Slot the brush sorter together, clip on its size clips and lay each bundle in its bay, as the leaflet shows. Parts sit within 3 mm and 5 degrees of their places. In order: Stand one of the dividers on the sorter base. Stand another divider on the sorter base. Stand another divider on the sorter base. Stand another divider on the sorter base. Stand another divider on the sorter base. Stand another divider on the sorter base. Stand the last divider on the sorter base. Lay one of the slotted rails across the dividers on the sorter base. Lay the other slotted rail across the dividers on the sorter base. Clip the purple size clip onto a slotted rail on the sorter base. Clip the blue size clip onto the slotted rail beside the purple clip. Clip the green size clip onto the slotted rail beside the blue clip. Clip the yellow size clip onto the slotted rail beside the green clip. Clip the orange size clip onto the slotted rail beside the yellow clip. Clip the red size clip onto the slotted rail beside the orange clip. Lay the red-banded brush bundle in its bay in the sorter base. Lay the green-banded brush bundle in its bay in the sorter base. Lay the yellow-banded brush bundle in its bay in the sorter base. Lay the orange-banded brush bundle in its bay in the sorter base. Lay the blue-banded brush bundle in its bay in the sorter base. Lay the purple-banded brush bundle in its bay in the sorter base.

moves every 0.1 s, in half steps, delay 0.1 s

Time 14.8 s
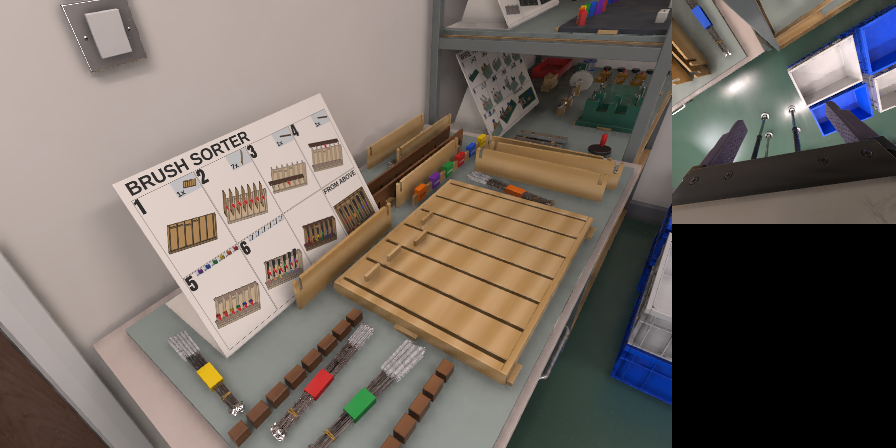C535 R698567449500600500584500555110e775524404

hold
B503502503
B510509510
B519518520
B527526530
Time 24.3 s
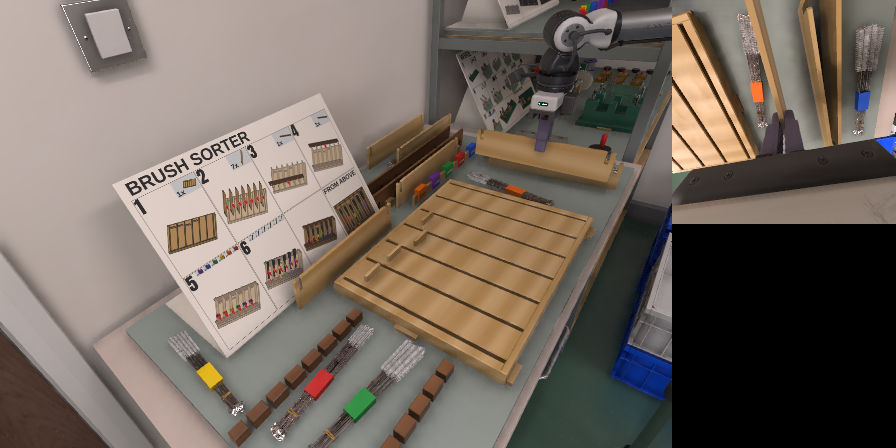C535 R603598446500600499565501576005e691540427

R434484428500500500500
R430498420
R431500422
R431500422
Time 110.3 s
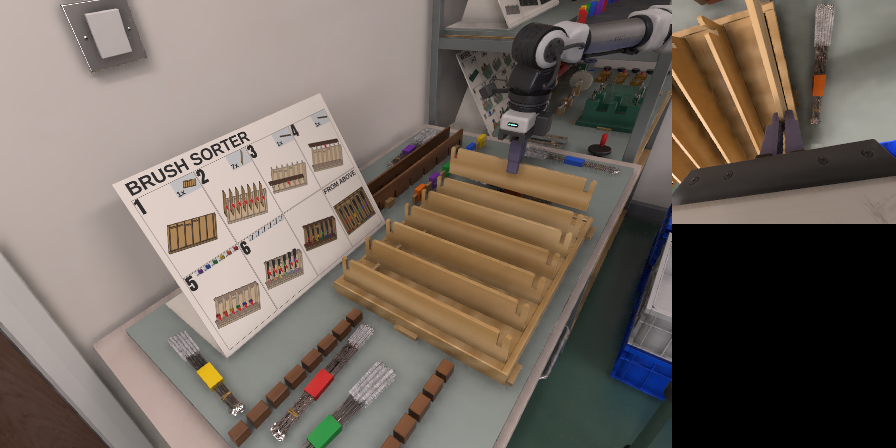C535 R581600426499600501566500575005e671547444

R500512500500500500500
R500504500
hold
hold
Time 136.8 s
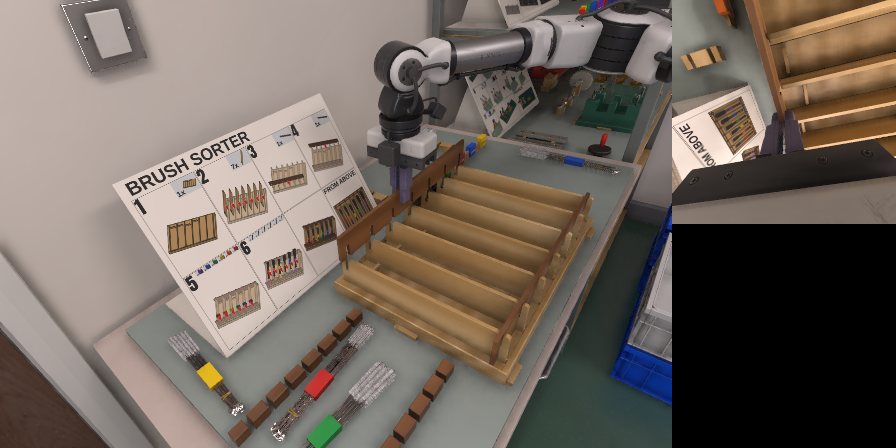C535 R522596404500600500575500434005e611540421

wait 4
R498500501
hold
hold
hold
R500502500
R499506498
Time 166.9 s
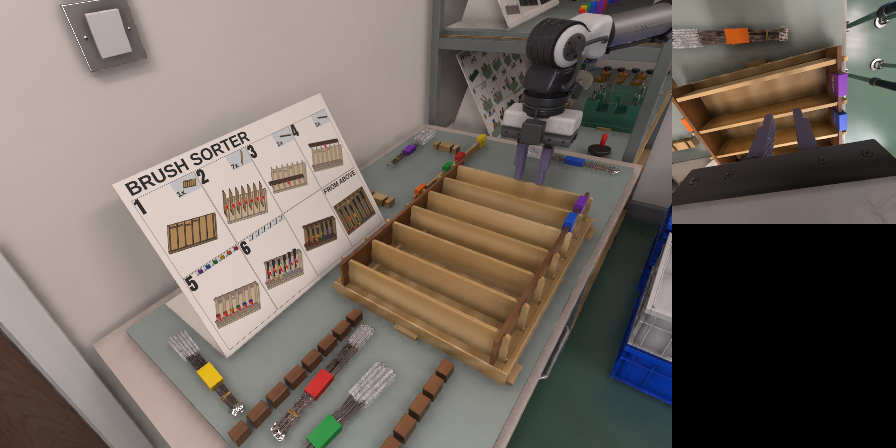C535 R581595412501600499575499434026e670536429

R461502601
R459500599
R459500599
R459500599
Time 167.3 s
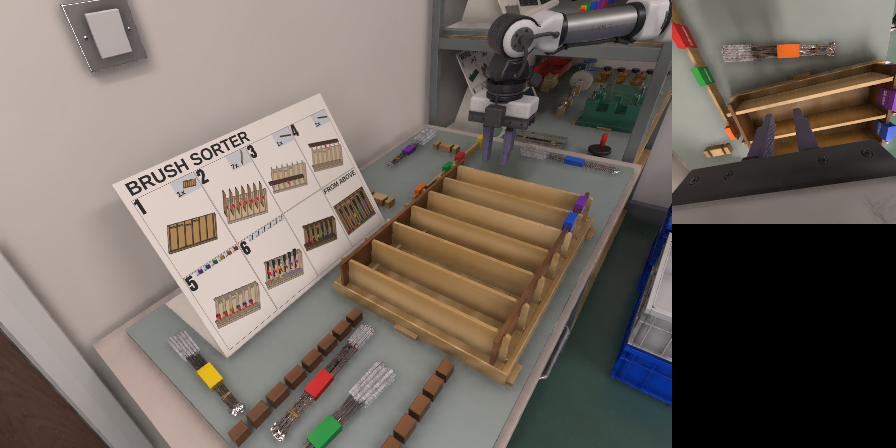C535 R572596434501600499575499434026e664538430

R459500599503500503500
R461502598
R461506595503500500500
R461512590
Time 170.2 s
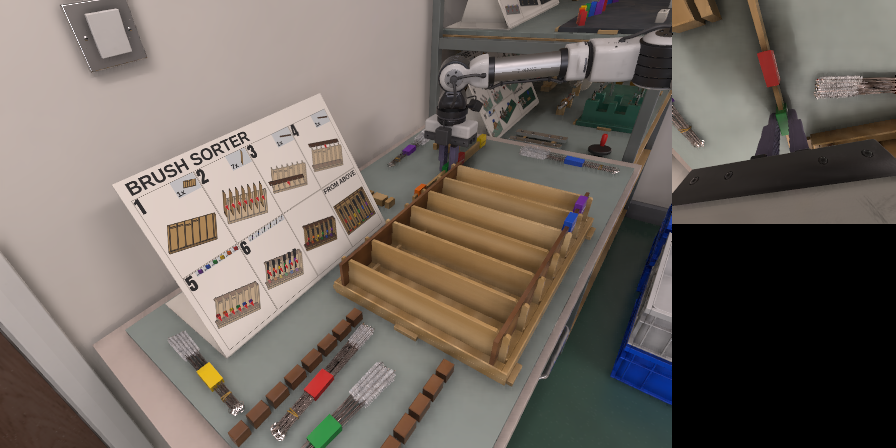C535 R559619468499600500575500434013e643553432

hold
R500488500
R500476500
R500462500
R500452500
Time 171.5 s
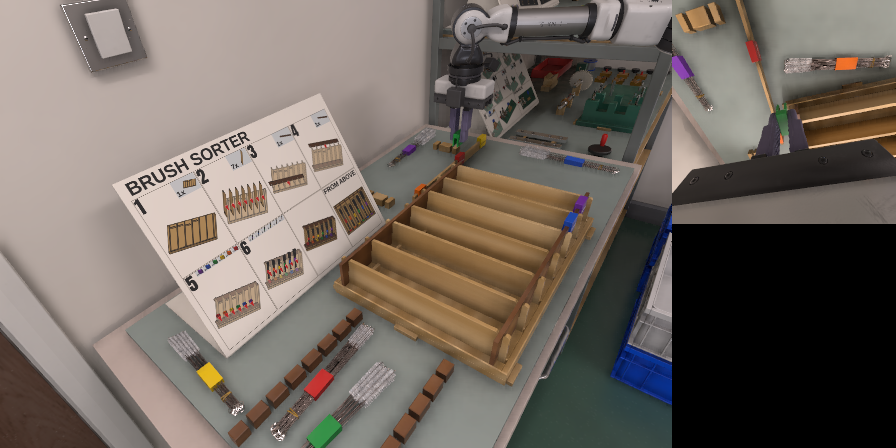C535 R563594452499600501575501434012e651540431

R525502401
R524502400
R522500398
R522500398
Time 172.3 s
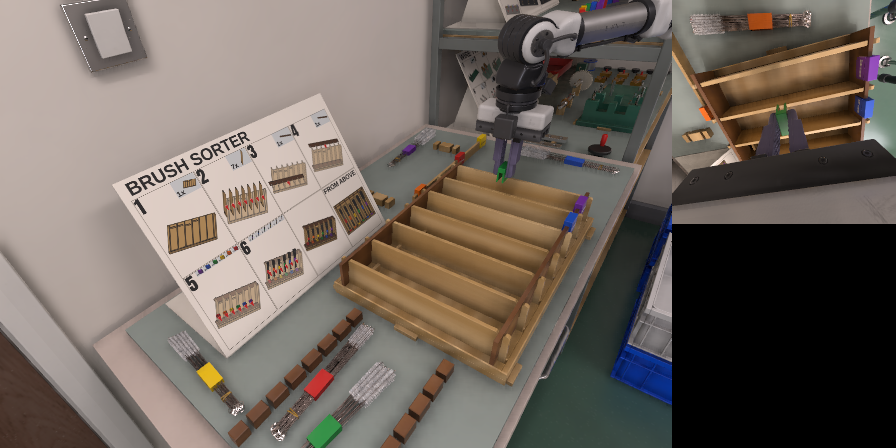C535 R573594409500600501575501434012e661535430

R522502401
R522502404
R519502412
R517502419
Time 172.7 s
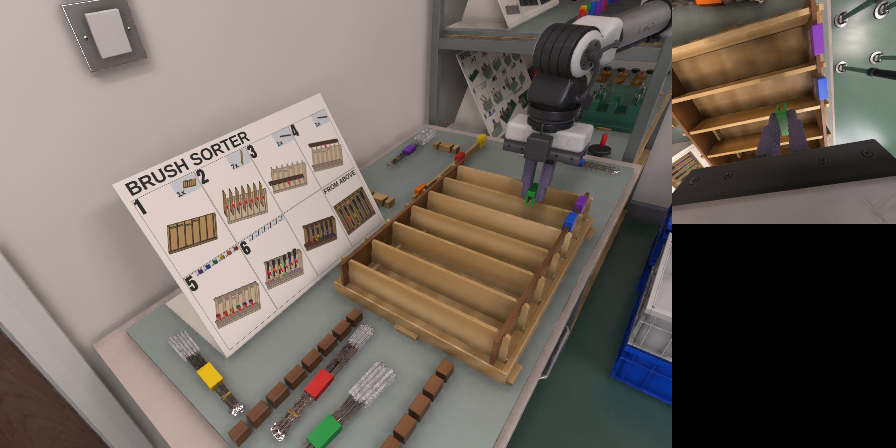C535 R577594391500600501575501434012e659533429

R513502430e473496502
R511506440
R508516458
R506524473
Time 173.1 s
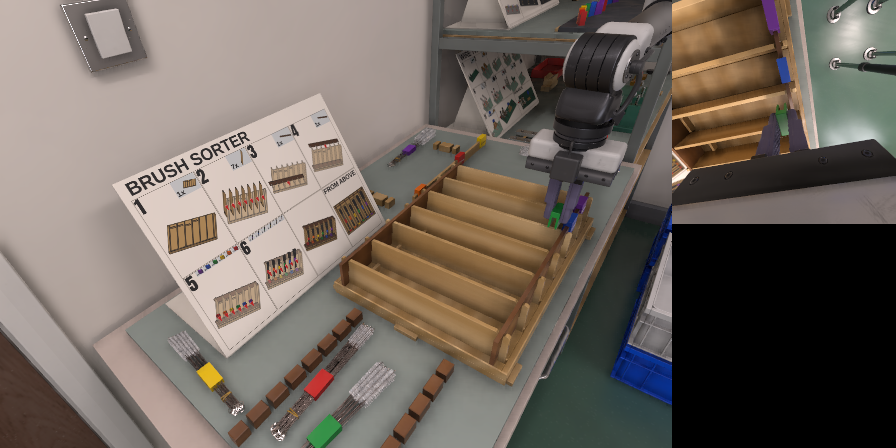C535 R580595377500600500575500434012e654531429

R504522486
R500516494
R499510498
hold
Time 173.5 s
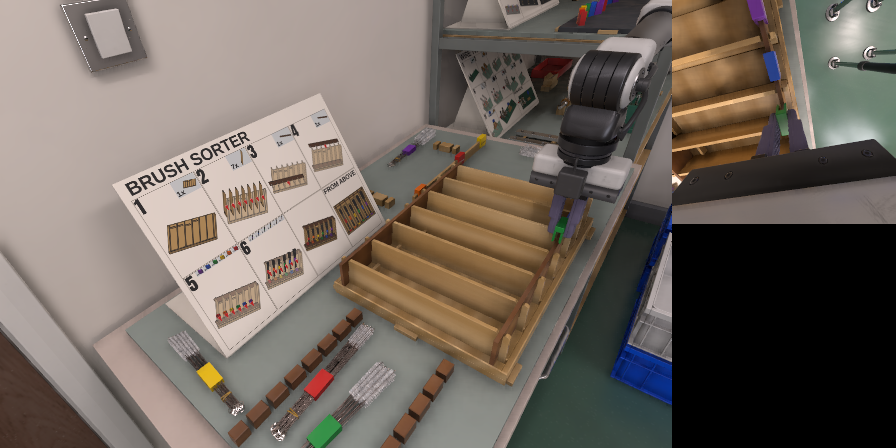C535 R580599374500600500575500434012e651532430

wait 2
R501502502
R501504502
R500504500500502500500
R500506500
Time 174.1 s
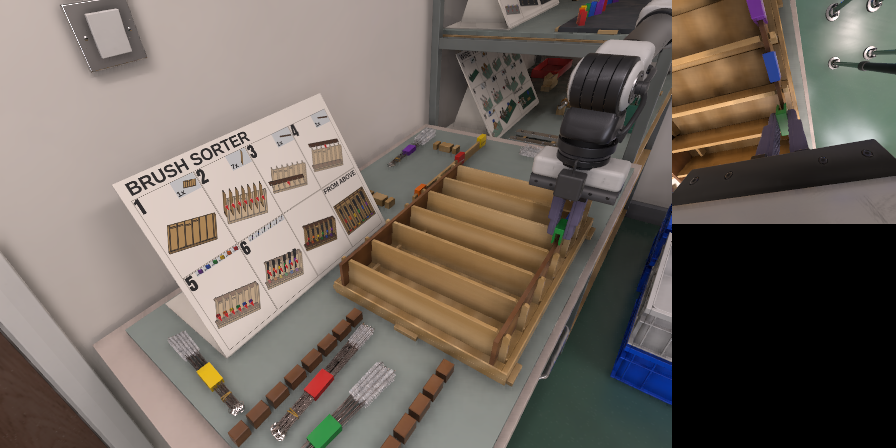C535 R581600374500600500575500434012e651533430

R500508500
R500508500
R500510500
R500512500
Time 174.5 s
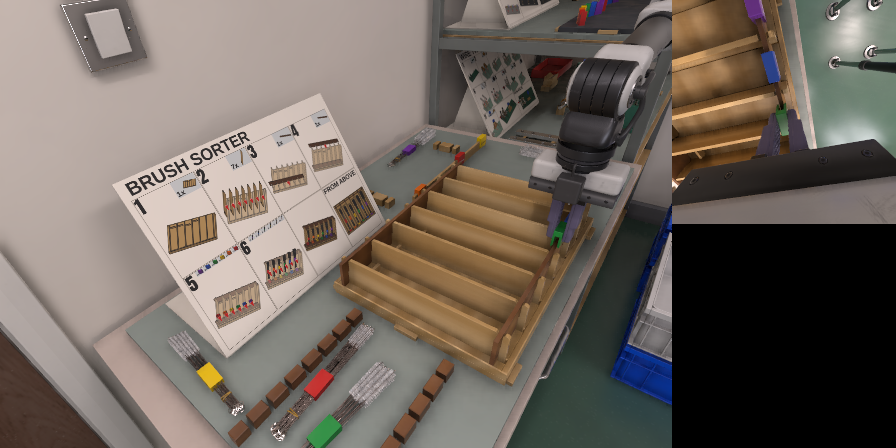C535 R580602374500600500575500434012e651533430

R500514500
R500514500
R500512500
R500510500
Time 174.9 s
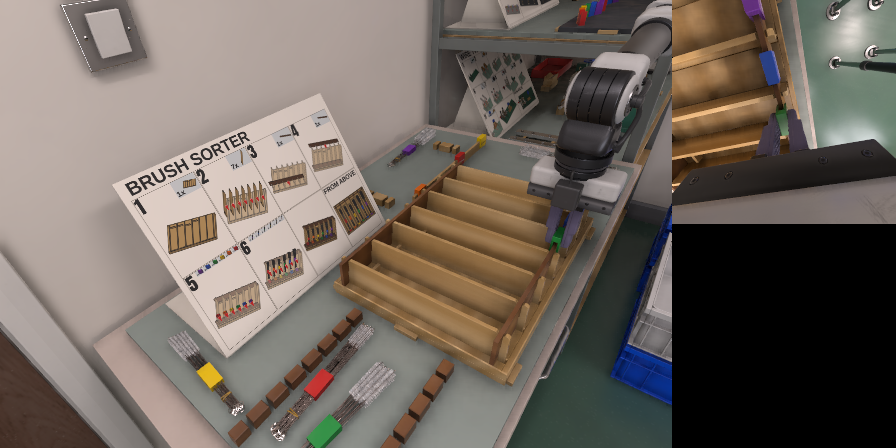C535 R580604374500600500575500434012e650535430

R500508500
R498506501
R498504501
hold
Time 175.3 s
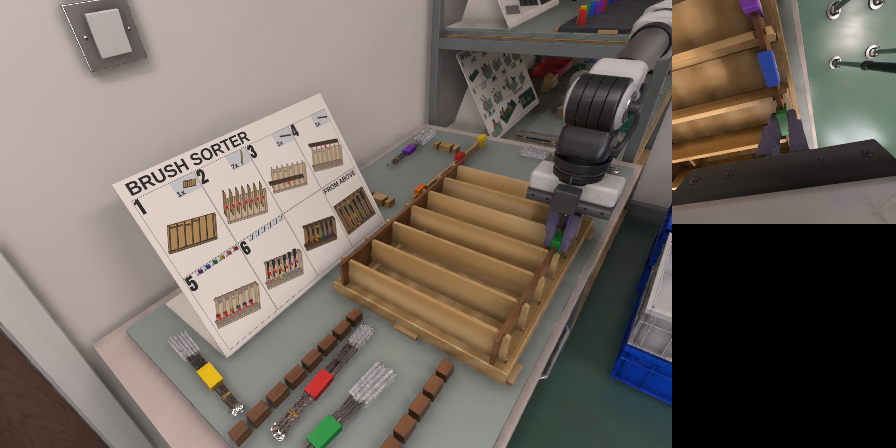C535 R580606374500600500575500434012e650535431

hold
R500502500500500500514
hold
hold
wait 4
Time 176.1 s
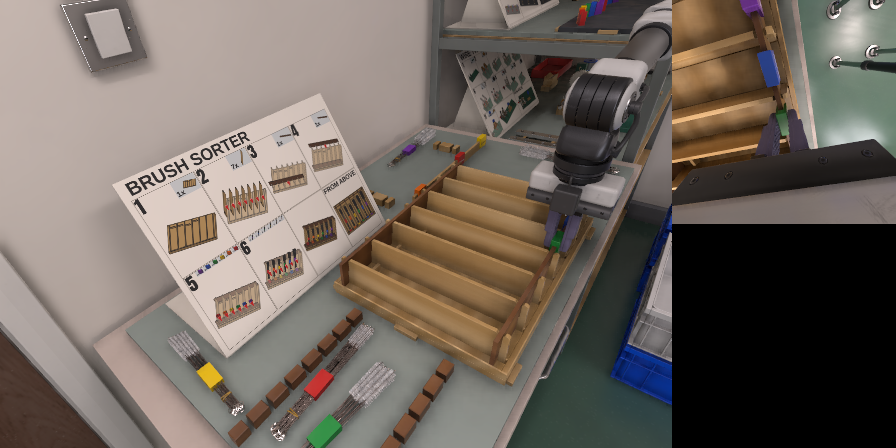C535 R580606374500600500575500434020e650535431

hold
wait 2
R500482500
R500462506
R502452520
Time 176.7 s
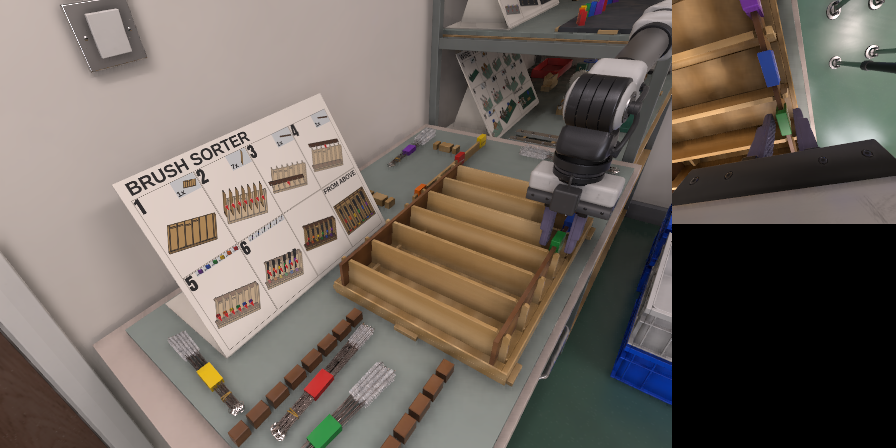C535 R580605374500600500575500434026e650535430

R503454540
R505470567
R508488588
R509498598
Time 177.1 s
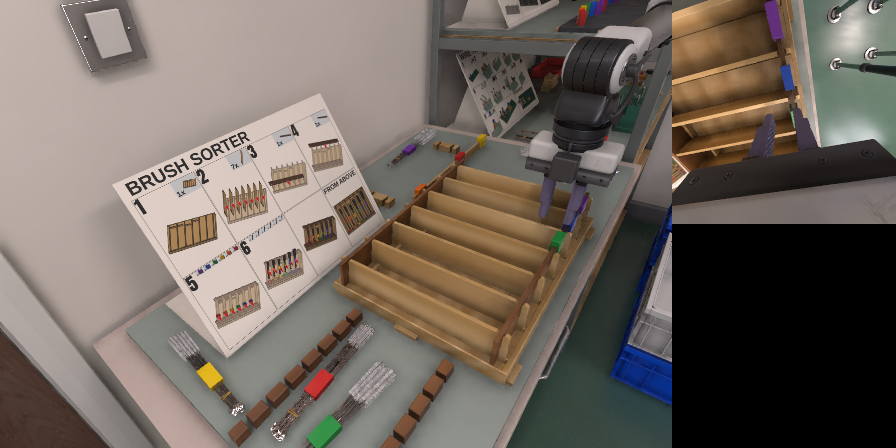C535 R581596383500600500575500434026e658532430

R507500603
R507500605
R507500605
R507500605
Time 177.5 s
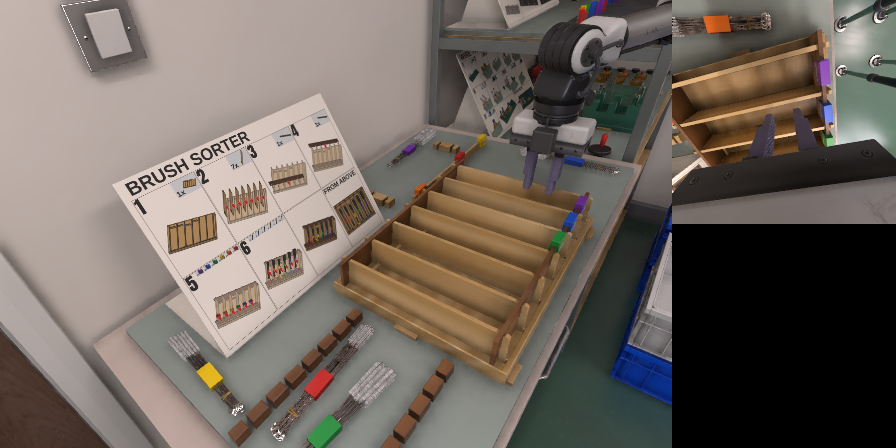C535 R583596404500600499575500434026e670536429

R509498604
R509498604
R507498605
R507500605
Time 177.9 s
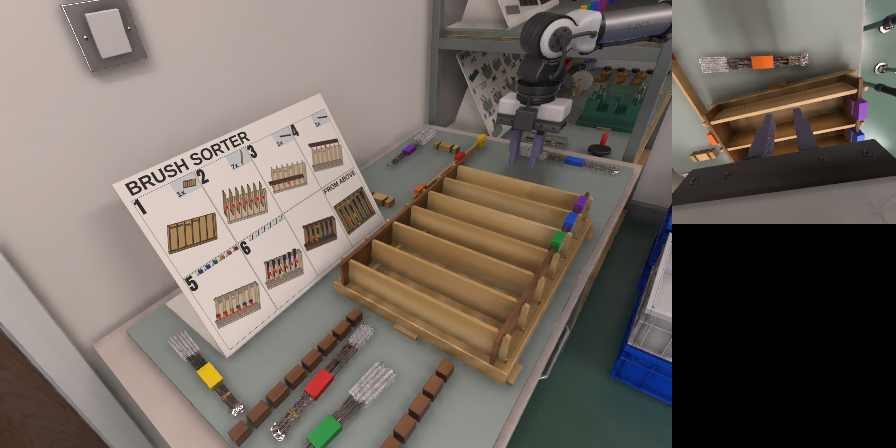C535 R584595427500600499575500434026e675538428

R509500604
R509500604
R507500603
R507500603503498500500
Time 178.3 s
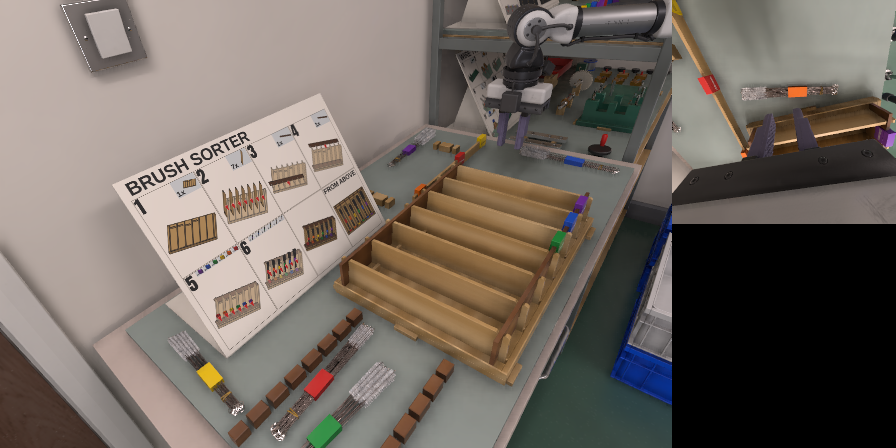C535 R586595449500600499575500434026e674540429

R507500603
R509500604
R509500604
R509500604
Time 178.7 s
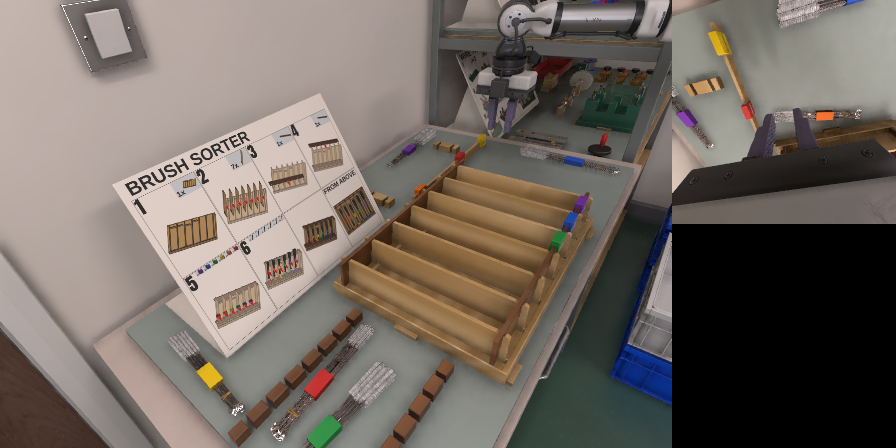C535 R588595471500600500575500434026e669542430

R507500603
R505504600
R502514594
R502536570
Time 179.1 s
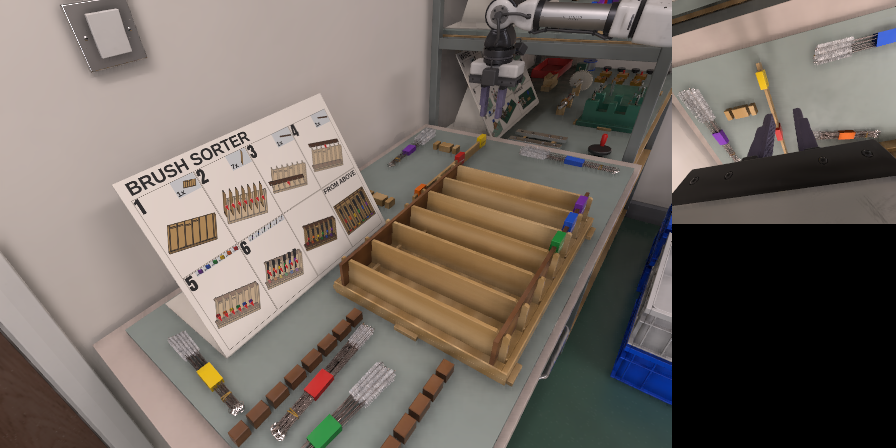C535 R590596493500600499575500434026e656544432

R502554541
R500558518
R498550507
R498538501
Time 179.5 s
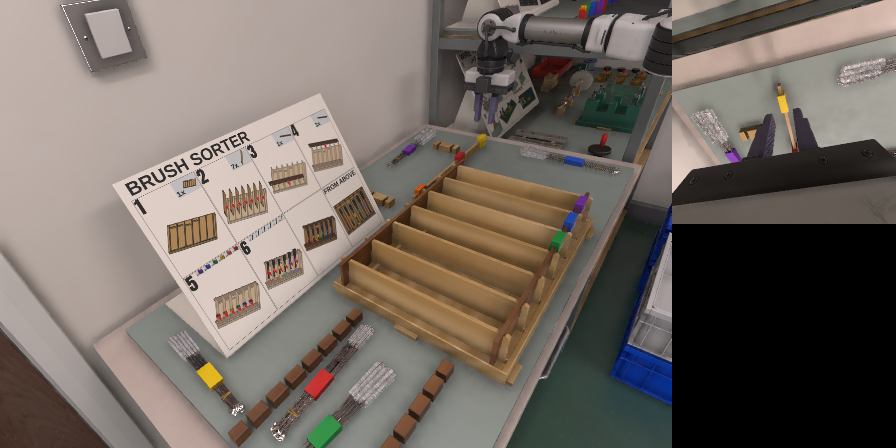C535 R591605504500600500575500434026e647549433

R497526500
R499514498
R500504500
hold
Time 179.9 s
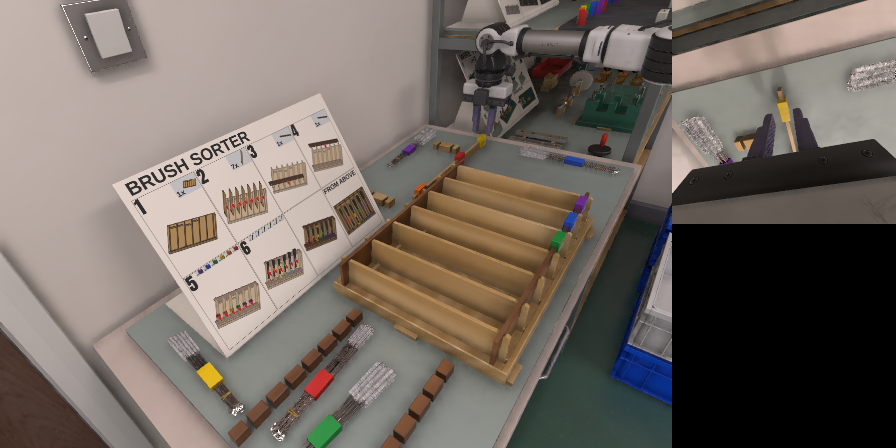C535 R591612504500600500575500434026e647552433

hold
R498510501
R498520501
R499526498
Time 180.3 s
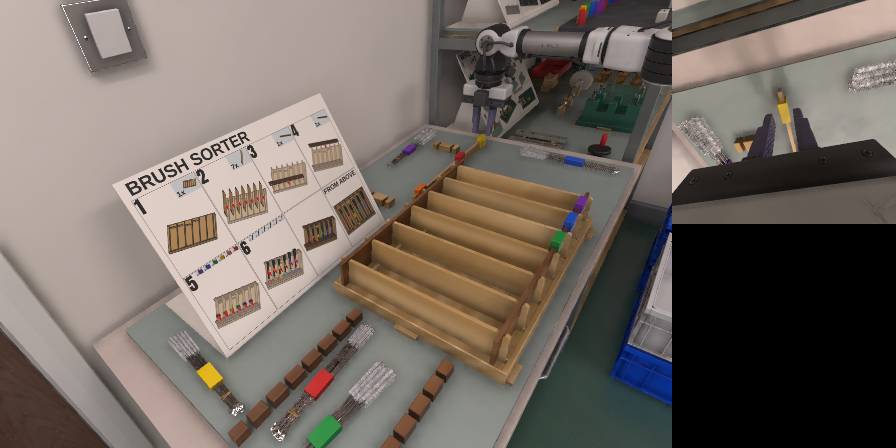C535 R591613504500600500575501434026e647553433

R499526498
R500524500
R500518500
R500510500
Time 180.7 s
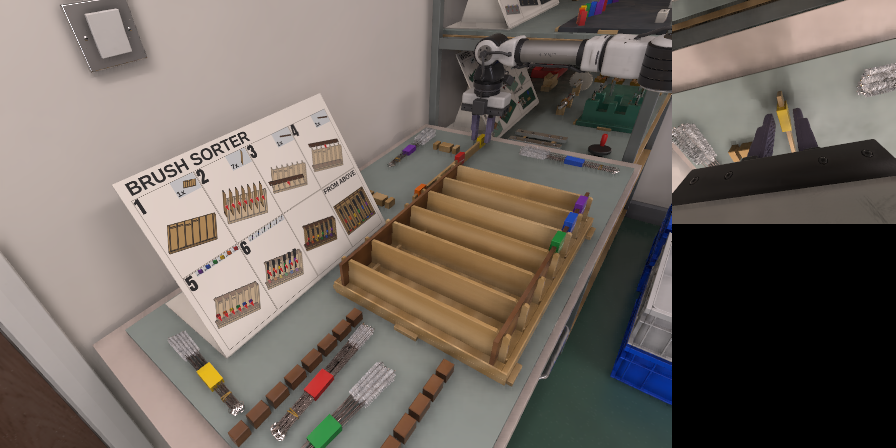C535 R591618504500600500575500434026e647555433

hold
hold
R500500500500502500474
hold
R500500500500500500500
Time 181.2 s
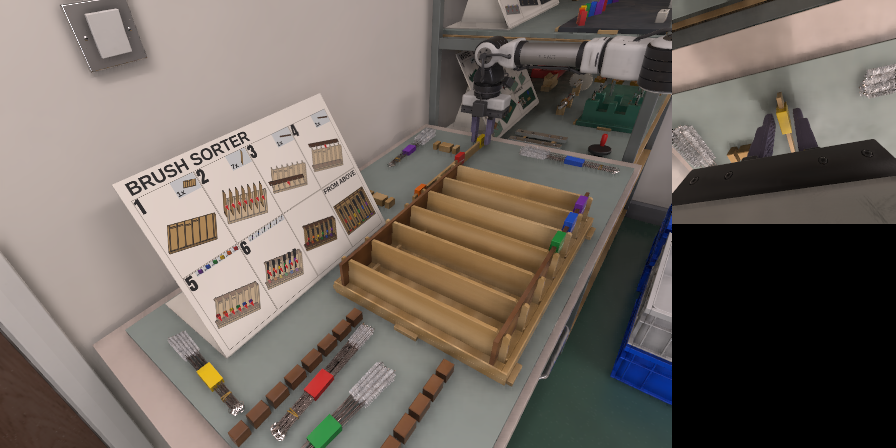C535 R591619504500600500575500434026e647556433

hold
hold
hold
hold
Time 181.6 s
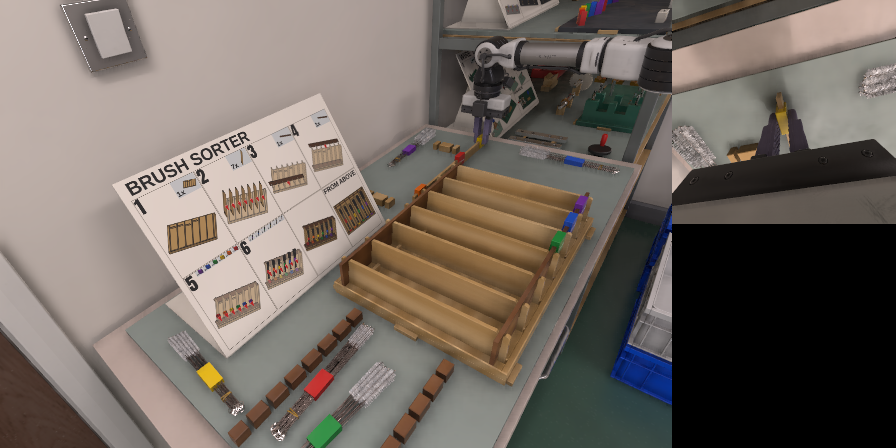C535 R591619504500600500575500434012e647556433

hold
R498488501
R500474500
R499460498
R499450498
R502440499
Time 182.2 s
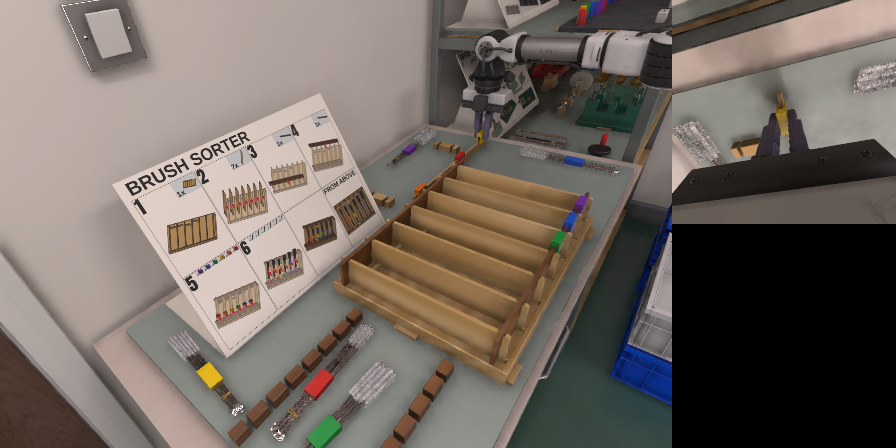C535 R591614504500600501575501434012e647554433

R502432499
R501424489
R498424473
R492450443
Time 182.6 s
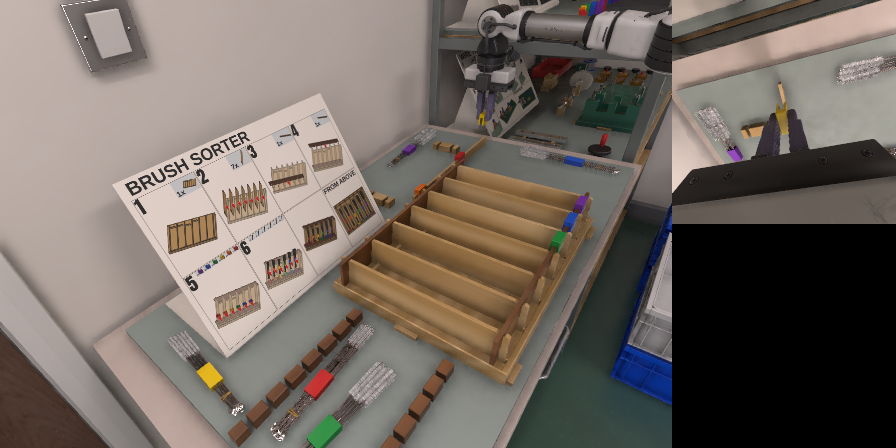C535 R590600503500600501575501434012e648547432

R487480413
R484498397
R484500394
R484500397
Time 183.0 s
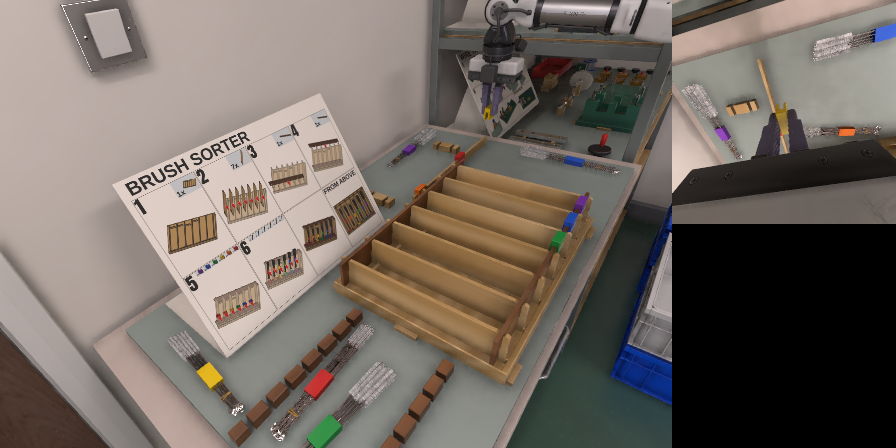C535 R588593486500600501575501434012e660541431

R484500397e534500494
R484500397
R483500398
R483500398
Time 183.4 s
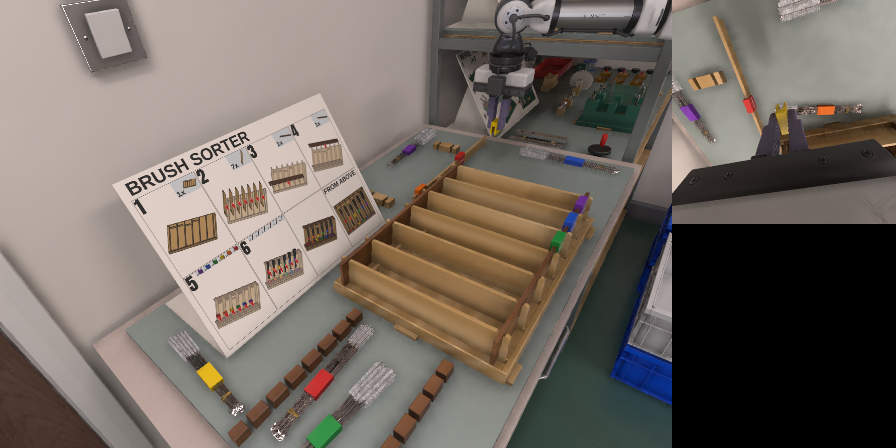C535 R585593464500600501575501434012e669541430

R483502395
R483502395
R484502397
R484502397
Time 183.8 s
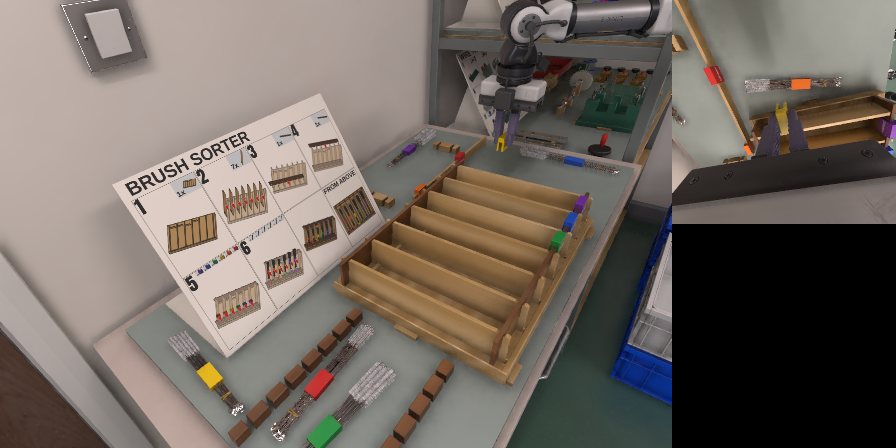C535 R582593443500600501575501434012e671539429

R486500396
R484500394
R484502397
R483502398
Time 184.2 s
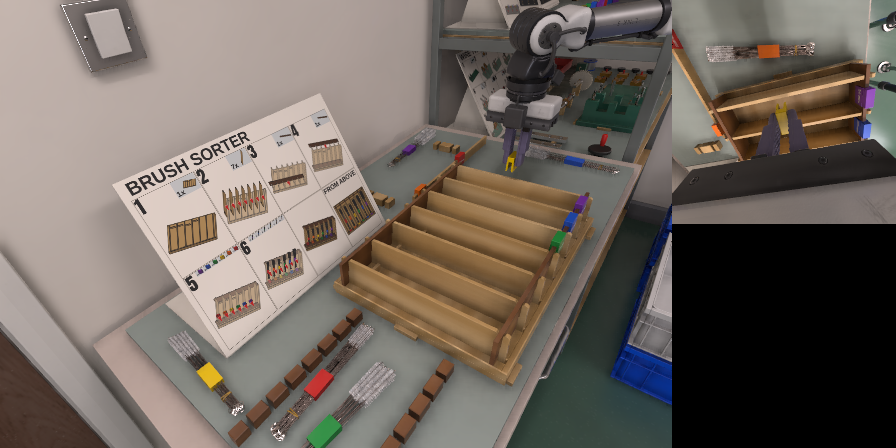C535 R578593420500600501575501434012e669536429

R483500398
R484500397
R484502397
R485502398
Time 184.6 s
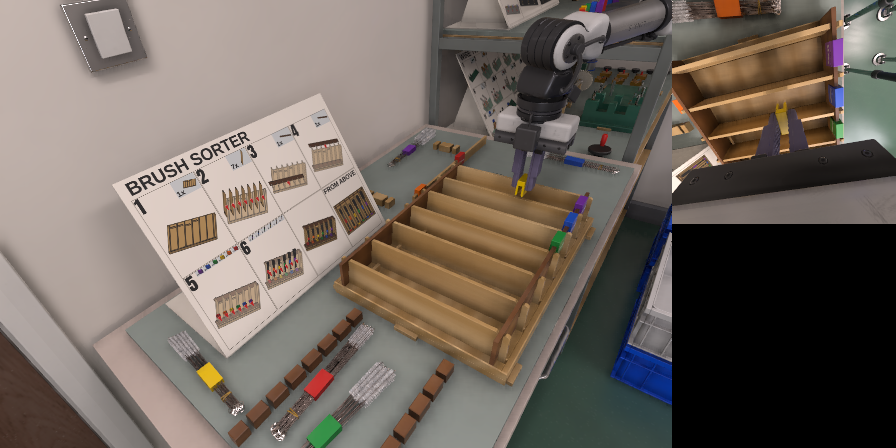C535 R575594398500600501575501434012e660533429

R487500400e432490498
R488498407
R487500416
R488502428
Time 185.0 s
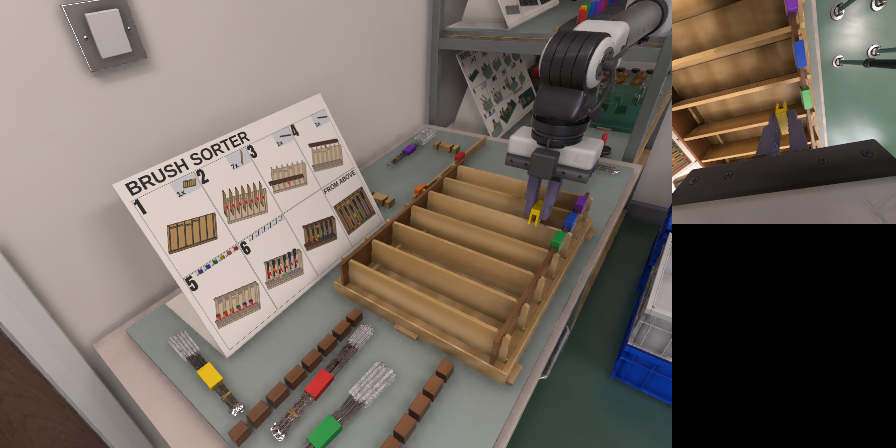C535 R572594375500600501575501434012e642529428

R488504438
R493514456
R498524470
R500524484
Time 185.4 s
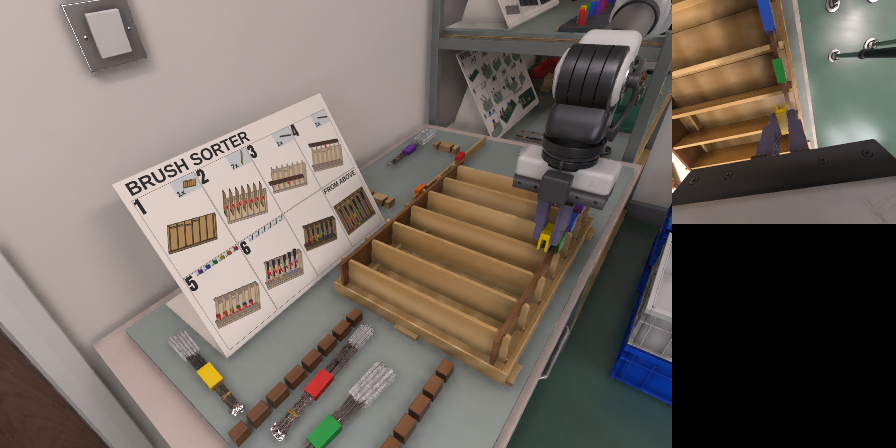C535 R570595364500600501575501434012e634528427

R499518493
R499510498
hold
hold
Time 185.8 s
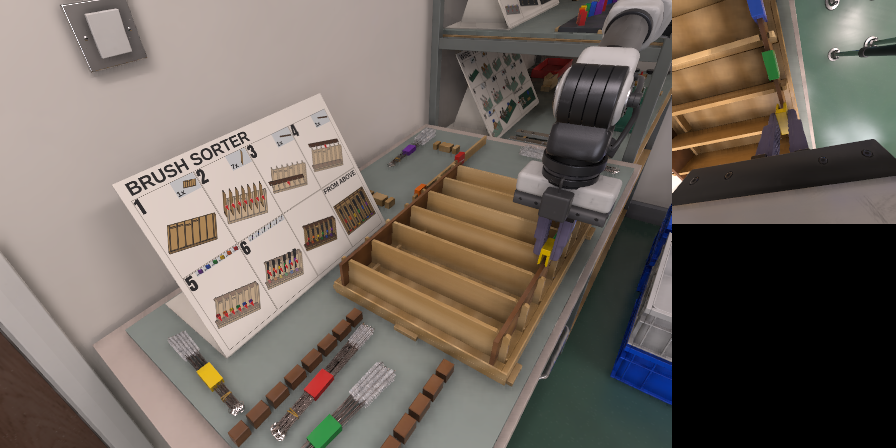C535 R570599362500600500575500434012e632530427

hold
R501502502
R501506502499500498500
R500508500
R500508500
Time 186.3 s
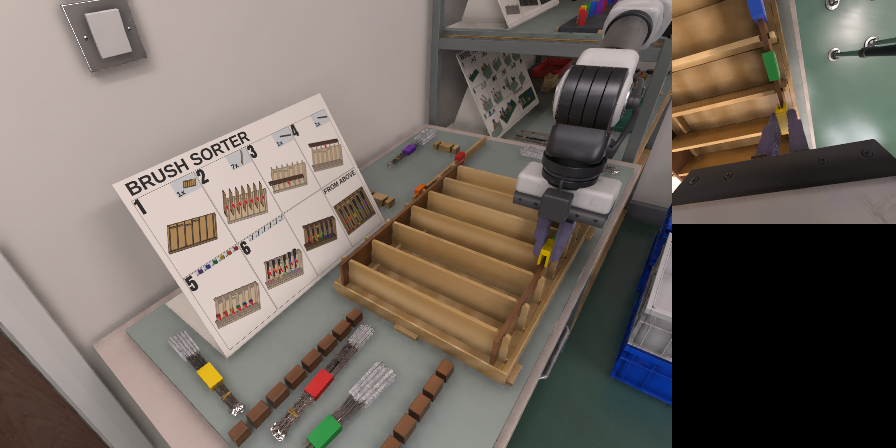C535 R570600362500600500575500434012e632530427

R498508501
R498510501
R500512500
R500514500
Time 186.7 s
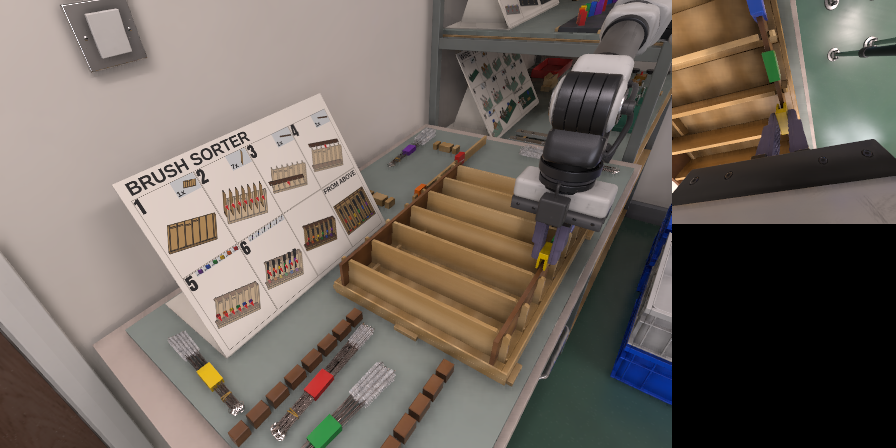C535 R570602362500600500575500434012e632531427

R500514500
R500512500
R500512500
R500510500
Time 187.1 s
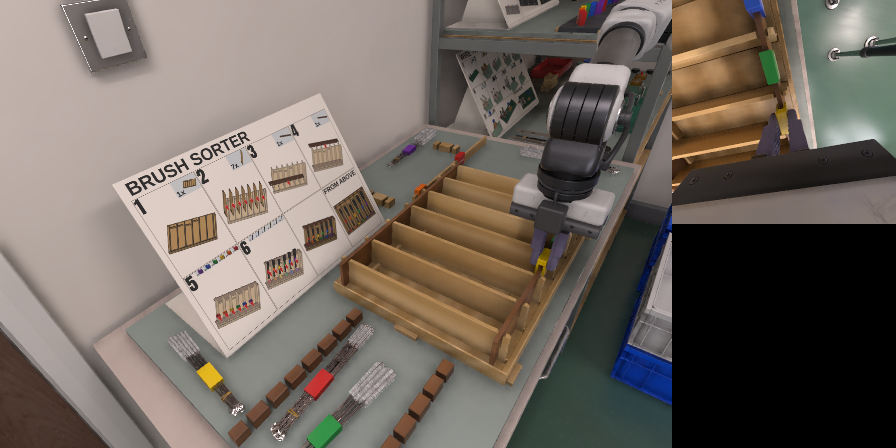C535 R570604362500600500575500434012e631532427

R500508500
R500506500
hold
R500506500
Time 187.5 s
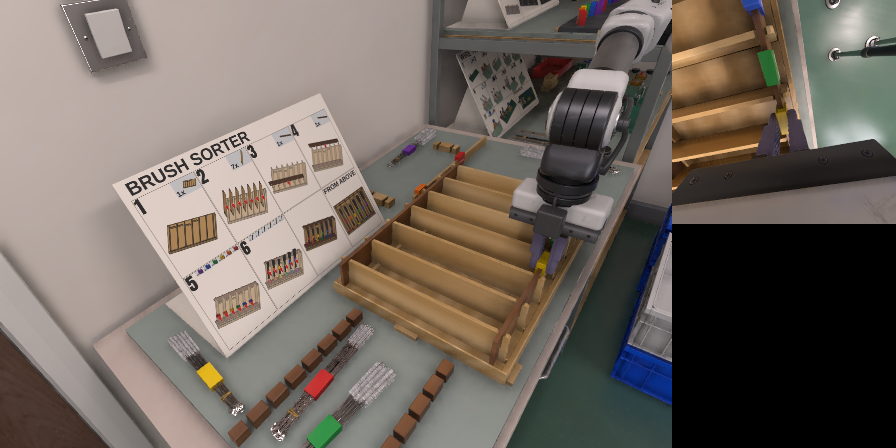C535 R570606362500600500575500434012e631533427

hold
hold
R500506500500500500515
R500506500500500500514
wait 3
